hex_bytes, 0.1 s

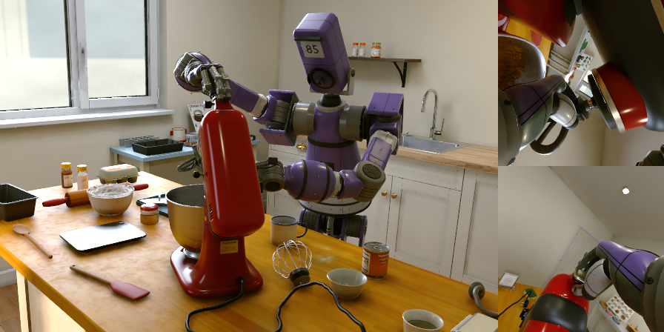R -62 124 1187, 31 71 -63, 23 -70 -68, 27, tips 16 26 124, 24 69 126, 5 69 126, -11 43 55. L -128 257 1269, -71 -70 9, 64 -59 49, 0, tips 12 -43 121, 17 -51 125, 6 -45 63, -10 -43 56. Base. Camera 587, 1 23 97, 100 -3 0

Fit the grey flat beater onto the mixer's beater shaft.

800800800800800800DD78008008007FE81080380280F8068008008007EB7F9800800800800FFF800800800800800800800800800800800800800800800
